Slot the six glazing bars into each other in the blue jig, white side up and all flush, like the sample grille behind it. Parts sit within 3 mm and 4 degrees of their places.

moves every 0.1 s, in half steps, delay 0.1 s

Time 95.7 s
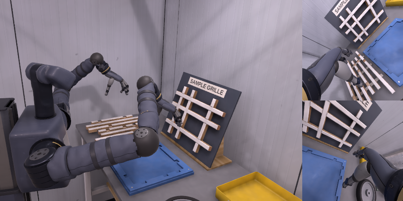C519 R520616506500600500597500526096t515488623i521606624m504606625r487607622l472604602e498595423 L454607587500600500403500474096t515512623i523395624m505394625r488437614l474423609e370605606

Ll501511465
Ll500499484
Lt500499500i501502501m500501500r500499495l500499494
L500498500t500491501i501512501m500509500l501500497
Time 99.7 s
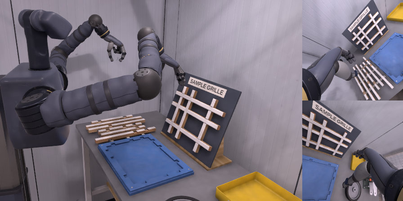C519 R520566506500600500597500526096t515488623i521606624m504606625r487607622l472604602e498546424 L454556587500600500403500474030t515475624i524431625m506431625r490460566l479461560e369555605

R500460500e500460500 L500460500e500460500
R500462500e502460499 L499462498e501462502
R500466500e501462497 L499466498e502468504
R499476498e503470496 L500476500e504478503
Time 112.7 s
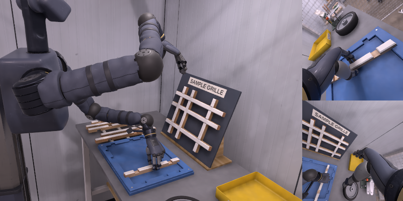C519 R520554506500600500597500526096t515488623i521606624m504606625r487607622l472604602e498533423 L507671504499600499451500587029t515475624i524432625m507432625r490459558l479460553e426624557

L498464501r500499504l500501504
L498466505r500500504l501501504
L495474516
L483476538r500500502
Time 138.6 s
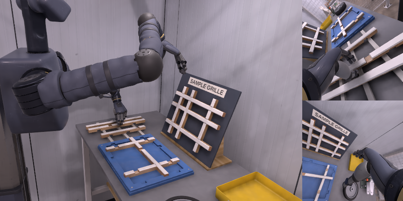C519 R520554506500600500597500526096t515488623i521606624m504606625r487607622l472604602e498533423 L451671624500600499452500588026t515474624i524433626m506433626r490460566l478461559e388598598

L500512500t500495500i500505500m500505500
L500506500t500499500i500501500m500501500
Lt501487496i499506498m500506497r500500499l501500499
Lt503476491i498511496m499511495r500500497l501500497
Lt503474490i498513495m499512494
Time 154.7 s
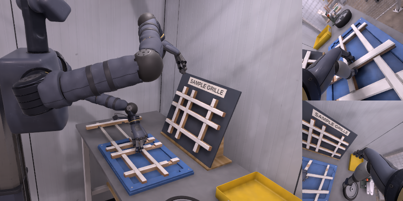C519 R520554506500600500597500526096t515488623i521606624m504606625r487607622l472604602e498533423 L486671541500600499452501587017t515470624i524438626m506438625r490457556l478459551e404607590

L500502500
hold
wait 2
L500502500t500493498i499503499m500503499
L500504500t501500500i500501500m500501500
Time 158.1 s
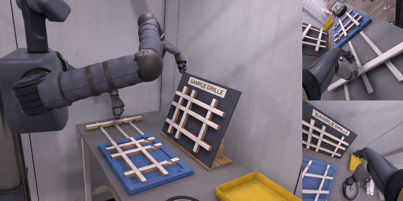C519 R520554506500600500597500526096t515488623i521606624m504606625r487607622l472604602e498533423 L445663633501600499452501588030t515476624i524431626m506431626r490460566l478461560e387586604

L496512509
L501506502
L501504497
hold
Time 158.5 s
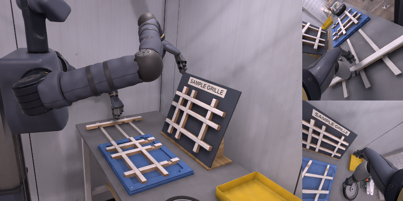C519 R520554506500600500597500526096t515488623i521606624m504606625r487607622l472604602e498533423 L444665635500600500452500588030t515476624i524431626m506431626r490460566l478461560e391589603

hold
hold
L497510499
L496518497501498502500
L496526497
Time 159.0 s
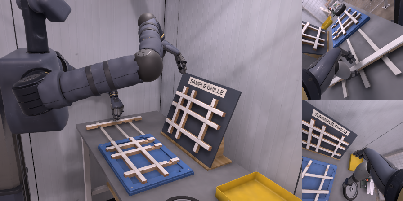C519 R520554506500600500597500526096t515488623i521606624m504606625r487607622l472604602e498533423 L444666635500600500452500588030t515476624i524431626m506431626r490460566l478461560e391589603

L497528499t500496500i500505500m500505500
L499524498t500495500i500506500m500506500
L500518500t500495500i500506500m500506500
L500512500t500496500i500504500m500505500
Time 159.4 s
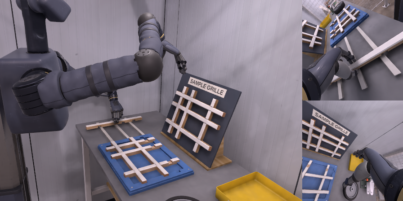C519 R520554506500600500597500526096t515488623i521606624m504606625r487607622l472604602e498533423 L443671635499600500451500587023t515473624i524435626m506434626r490460566l478461560e393592601

Lt500499499i500502499m500501499
L500502500t501488497i499506498m500505498r500500499l501500499
Lt502479492i498510496m499509495r500500497l501500497
Lt503475491i498512496m499512495
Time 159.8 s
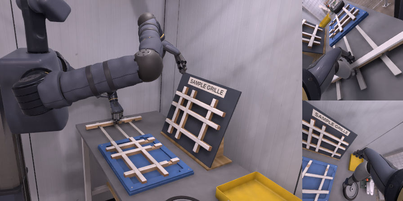C519 R520554506500600500597500526096t515488623i521606624m504606625r487607622l472604602e498533423 L443673635499600500451499587018t515471624i524438625m506437625r490460565l479461559e395593601

Li498512496r500500497l501500497
Li498513496r500500497l501499497
L500498500t502477492i498512496
L500492500t502478492r500500497l500500498
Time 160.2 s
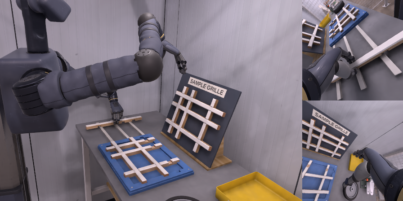C519 R520554506500600500597500526096t515488623i521606624m504606625r487607622l472604602e498533423 L443673635499600500452499587017t515469624i523438625m506438625r490460561l480461555e395593601

L500484500t502479493i499511496m500510496r500500497l500500498
L499474498t502480493l500500498
L499466498t502481494i499510497m500509496r500499498l500499498
L499464498t502482494i499509497
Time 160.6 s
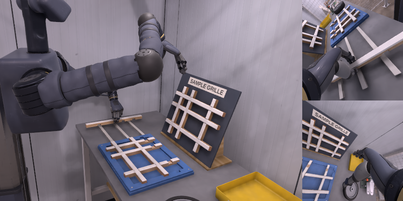C519 R520554506500600500597500526096t515488623i521606624m504606625r487607622l472604602e498533423 L443669635499600500452499587017t515470624i524438625m507438625r491460558l479460553e392591602

L502468499r499499499l500499499e485476510
L500478500t501483495m499508497r499499499l500499499
L500488500
hold
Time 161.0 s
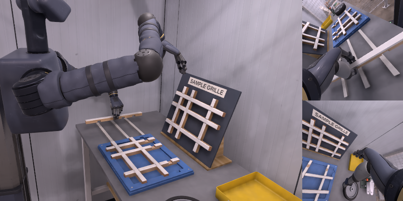C519 R520554506500600500597500526096t515488623i521606624m504606625r487607622l472604602e498533423 L443664635499600500452499587017t515470624i524438625m506438625r490459557l478459551e388587604

Lt502483495i498508498r500499499l500499500
hold
Lr500498499
L501498497t502484495
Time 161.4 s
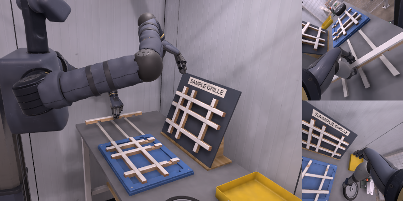C519 R520554506500600500597500526096t515488623i521606624m504606625r487607622l472604602e498533423 L443664635499600500451499587017t515470624i523438626m506438625r490458556l478458551e388587604

L504492494500498500500t502485495i499508497m500507497
L506488486500494500500t502485496
L518484464502486499500
L531482442502478499500t501484495m499508497
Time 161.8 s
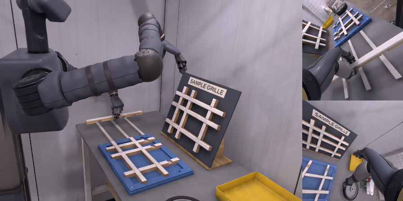C519 R520554506500600500597500526096t515488623i521606624m504606625r487607622l472604602e498533423 L445662633499600500449499586017t515470624i524438625m507438625r490457556l478458551e386585604

L543486420499468498500t501483495
L551494405499460498500
L556498398499454498500t502483495
L557498400499452498500
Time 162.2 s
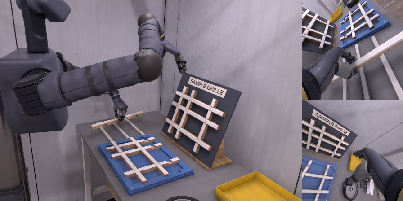C519 R520554506500600500597500526096t515488623i521606624m504606625r487607622l472604602e498533423 L454660615499600501429499571017t515470624i524438625m506438625r490457556l478458551e377578605

L557498404499454498500
L557498409499456498500
L556498416499460498500
L555498423499462498500
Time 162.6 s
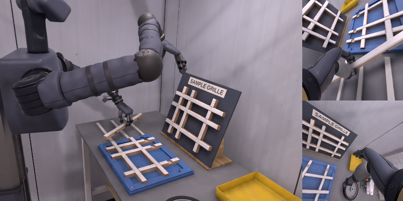C519 R520554506500600500597500526096t515488623i521606624m504606625r487607622l472604602e498533423 L466660595499600500410499544017t515470624i524438625m506438625r490457556l478458551e375575606

L556498425499464498500
L559498421499462498500
L561498420499460498500
L570498420501456497500
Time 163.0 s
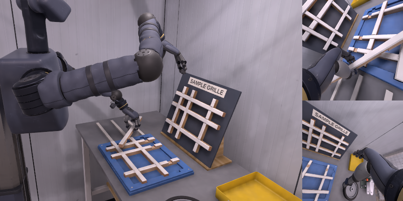C519 R520554506500600500597500526096t515488623i521606624m504606625r487607622l472604602e498533423 L478660579500600499402500518017t515470624i524438625m506438625r490457556l478458551e381584604

L577498417502452499500e565608443
L582498414502452499500
L585498415502452499500
L583504416502454499500
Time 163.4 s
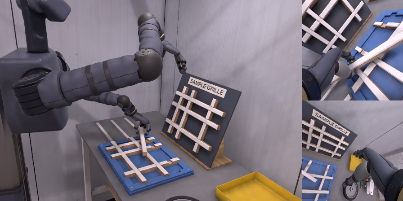C519 R520554506500600500597500526096t515488623i521606624m504606625r487607622l472604602e498533423 L495660561501600500401501484017t515470624i524438625m506438625r490457556l478458551e394606592

L581506417502456499500
L574510425503462501500
L562514437501470502500
L540516460500482500500e551512450
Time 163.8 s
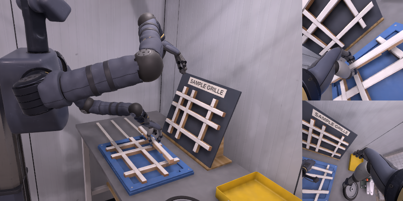C519 R520554506500600500597500526096t515488623i521606624m504606625r487607622l472604602e498533423 L511661545501600501410501456017t515470624i524438625m506438625r490457556l478458551e414621572

L521514480502490499500
L506512495
L502508499
hold
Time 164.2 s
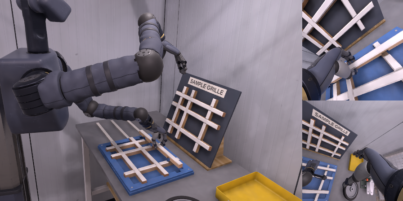C519 R520554506500600500597500526096t515488623i521606624m504606625r487607622l472604602e498533423 L516664541501600501414501449017t515470624i524438625m506438625r490457556l478458551e421623564

hold
L499500498
Lt500484495
hold
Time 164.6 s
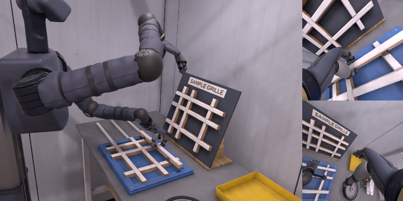C519 R520554506500600500597500526096t515488623i521606624m504606625r487607622l472604602e498533423 L516665541501600501414501450017t515470624i524438625m506438625r490457556l478458551e421623564

hold
L497504499500502500500
L496512500500504500500
L496518500
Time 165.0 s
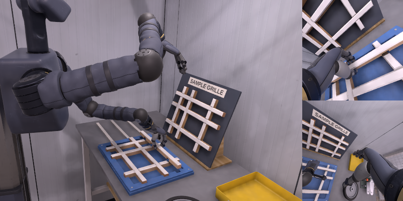C519 R520554506500600500597500526096t515488623i521606624m504606625r487607622l472604602e498533423 L515666541501600501413501450017t514470624i524438625m506438625r490457556l478458551e421623564

L498520501499502498500
L499518498
L500516500
L500514500
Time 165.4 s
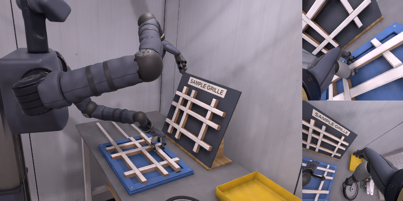C519 R520554506500600500597500526096t515488623i521606624m504606625r487607622l472604602e498533423 L515670541501600501412502452017t514470624i524438625m506438625r490457556l478458551e420624564

L498514501
hold
L500502500t502483495
hold
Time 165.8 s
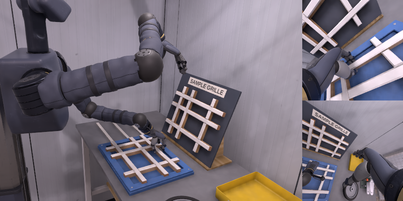C519 R521554506500600500597500526096t515488623i521606624m504606625r487607622l472604602e498533423 L515672541501600501413501452017t514470624i524438625m506438625r490457556l478458551e419624563

hold
hold
L499502498t501487496i499507498m500506497
L499504498t500496499i500502499m500502499
Lt500501500i500499500m500499500
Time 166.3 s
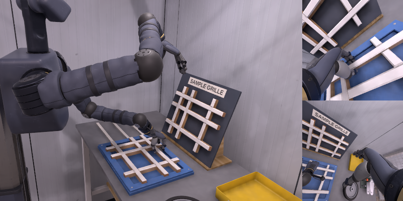C519 R520554506500600500597500526096t515488623i521606624m504606625r487607622l472604602e498533423 L515672541501600501413502452017t515470624i524438625m506438625r490457556l478458551e419624563

Lt500502500i500498500m500498500
Lt500503500i500497500m500497500
L500498500t500504500i500496500m500496500
L500492500i500496500m500495500r500502503l501502503
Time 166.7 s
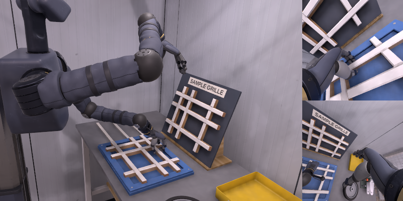C519 R520554506500600500597500526096t515488623i521606624m504606625r487607622l472604602e498533423 L515672541501600501413502452022t514472624i524435625m506435625r490457556l478458551e419625563

L500484500i500497500r500501503l500501503
L498472501r500502506l500501504
L498462501t501504500i500496500m500497500r500501503l500501502
L499450503t501510500i500489500m500490500l501502504
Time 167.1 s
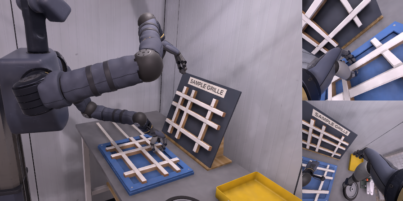C519 R520554506500600500597500526096t515488623i521606624m504606625r487607622l472604602e498533423 L515669541501600501413502452029t514475624i524431625m506430625r490458559l478459554e419624564

L494440505i500490500r500500502
L486430512t500507500l501501503e505482527
L477426516r500500502
L470428520r500500502l500500502
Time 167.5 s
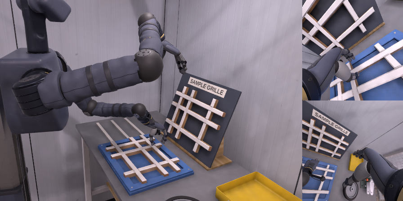C519 R520554506500600500597500526096t515488623i521606624m504606625r487607622l472604602e498533423 L514657542502600501413502452049t515485624i524421625m506421625r490459563l479461558e420622567

L466436522r500500502
L467446523
L472458521r500501501
L480472514r500501501
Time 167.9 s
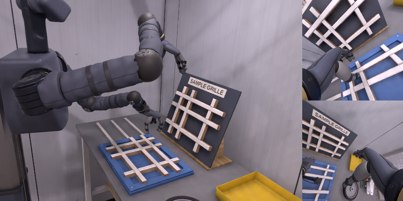C519 R520554506500600500597500526096t515488623i521606624m504606625r487607622l472604602e498533423 L507643546502600501413502452050t515486624i524421625m506421625r490459565l478461560e417619574

L487484509
L493492504
hold
hold
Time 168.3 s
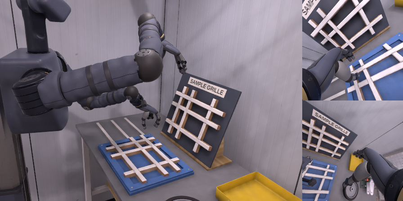C519 R520554506500600500597500526096t515488623i521606624m504606625r487607622l472604602e498533423 L504639549502600501413502452050t515486624i524421625m506421625r490460566l478461560e416617576

hold
hold
hold
L500500500
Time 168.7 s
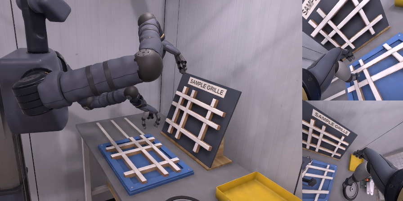C519 R520554506500600500597500526096t515488623i521606624m504606625r487607622l472604602e498533423 L504639549501600501413502452050t515486624i524421625m506421625r490460566l478461560e416617576

hold
hold
hold
hold
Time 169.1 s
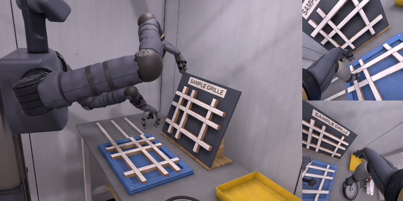C519 R520554506500600500597500526096t515488623i521606624m504606625r487607622l472604602e498533423 L504639549501600501413502452050t515486624i524421625m506421625r490460566l478461560e416617576

done
